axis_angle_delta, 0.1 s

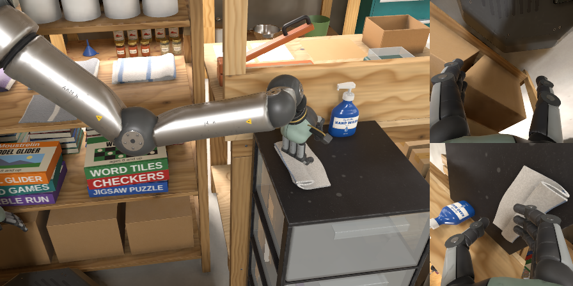R 583 -671 956, 52 -10 -85, -83 17 -53, 44, tips 0 -32 145, 23 30 146, 0 30 147, -23 30 147. L 98 248 437, 9 0 -100, -97 21 -9, 126, tips 0 75 145, 23 -74 147, 0 -74 147, -23 -74 147. Camera -237 -1004 1571, 64 50 -58, 61 -79 -1

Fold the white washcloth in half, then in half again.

right position: 0.4 -0.9 -1.6; rotation: -0.08 -0.38 0.92 6.6; thumb: 0.0 0.1 0.0; index: 0.0 -0.1 0.0; middle: 0.0 0.0 0.0; ring: 0.0 0.0 0.0
left position: 0.0 0.0 0.0
